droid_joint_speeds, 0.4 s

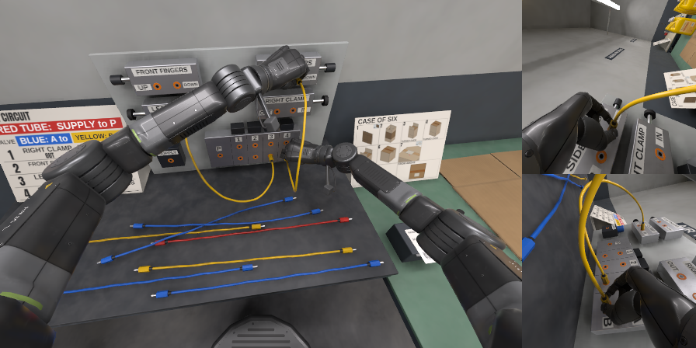R joints 51 29 -59 64 118 -31 -112, 633 -93 85, 69 27 -67, -3 94 34, 1, tips 14 35 124, 17 58 125, 7 45 63, -10 43 56, -22 42 51. L joints 76 17 -68 81 38 -21 1, 635 -99 366, 77 -34 -54, -12 76 -65, 1, tips 16 -35 124, 17 -58 125, 7 -45 63, -10 -43 56, -22 -42 51. Torso joints 379. Base. Head 0 48. Camera 62 -2 620, 67 0 -74, 0 -100 0

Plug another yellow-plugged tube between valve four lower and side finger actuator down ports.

[-0.06, 0.17, -0.09, 0.34, -0.09, 0.16, 0.20, 1.00, 0.000, 0.000, 0.000, 0.000, 0.000, 0.000, 0.000, 0.000, 0.000, 0.000, 0.000, 0.000, 0.000, 0.000, 0.000, -0.07, 0.03, 0.09, 0.24, -0.23, -0.18, 0.17, 1.00, 0.000, 0.000, 0.000, 0.000, 0.000, 0.000, 0.000, 0.000, 0.000, 0.000, 0.000, 0.000, 0.000, 0.000, 0.000, -0.001, 0.002, 0.000, 0.002, 0.00, 0.00]
